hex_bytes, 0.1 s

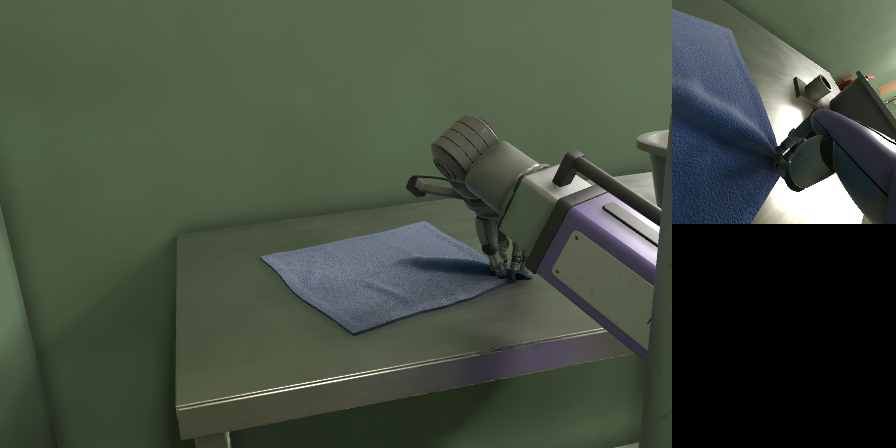R 221 373 873, 8 100 -5, 60 -1 80, 2, tips 16 42 119, 21 59 122, 4 58 122, -12 56 120, -28 58 108. Camera 388, -2 31 95, 100 6 0

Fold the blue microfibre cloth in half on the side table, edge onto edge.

80A80B7CC8147FE7A9FFF800800800800800800800800800800800800800800800
